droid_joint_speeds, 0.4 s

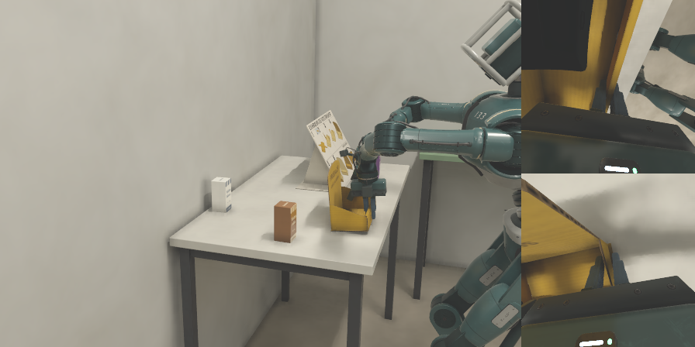R joints 89 39 -106 105 65 -68 75, 500 -150 54, 33 0 -95, -2 -100 0, 16. L joints 92 5 -113 83 102 -69 -17, 420 -28 32, -11 0 -99, -99 3 11, 9. Torso joints 370. Base. Camera 301 1682 647, 27 -92 -27, -96 -28 -1

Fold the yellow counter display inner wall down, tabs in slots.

[0.01, 0.17, 0.28, -0.02, 0.94, -0.11, -0.47, 0.85, 0.06, -0.01, -0.08, 0.18, -0.27, 0.15, 0.26, 1.00, 0.000, 0.000, 0.000, 0.000]
